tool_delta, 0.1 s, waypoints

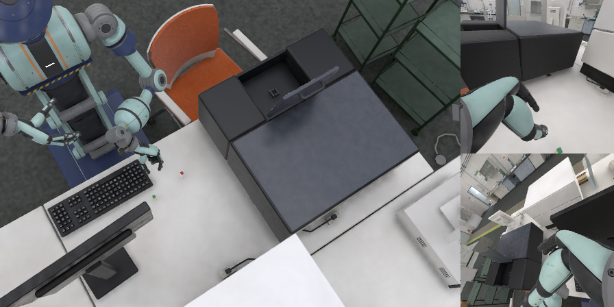R -414 1260 539, 64 35 69, 55 42 -72, 96, tips 15 -12 123, 21 106 124, 4 106 125, -13 107 122. L -201 1762 540, 13 82 -56, -94 -7 -33, 17, tips 15 -24 125, 15 -70 125, 6 -43 74, -10 -40 66. Camera 1969, 6 94 33, 100 -6 0

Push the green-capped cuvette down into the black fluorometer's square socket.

R500500500500500500500 L475525542505492498501t500500500i500500500m500500500r500501500
